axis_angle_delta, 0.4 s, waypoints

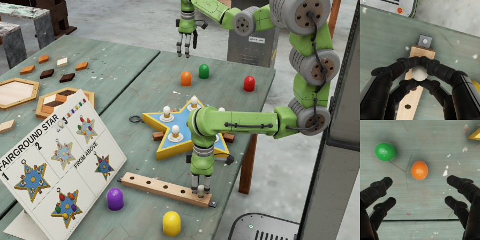R 559 -388 175, 0 0 -100, 0 100 0, 82, tips 18 -49 147, 18 49 147, -18 49 147, -18 -49 147. L 272 310 57, 0 0 -100, -21 98 0, 0, tips 19 5 146, 18 -6 146, -18 -5 146, -18 5 146. Base. Camera 30 1187 941, 28 -77 -57, -94 -34 0

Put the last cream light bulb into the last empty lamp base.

right position: 0.0 0.0 0.0; rotation: -0.32 -0.94 -0.13 0.2; gripper: 8.2; thumb: 0.0 0.0 0.0; index: 0.0 0.1 0.0; middle: 0.0 0.1 0.0; ring: 0.0 -0.1 0.0
left position: 0.2 -1.4 4.8; rotation: -0.05 -0.04 1.00 6.2; thumb: 0.0 -1.5 -0.7; index: 0.0 2.2 -1.1; middle: 0.0 2.1 -1.1; ring: 0.0 -2.1 -1.1
base: 0.0 0.0 0.0
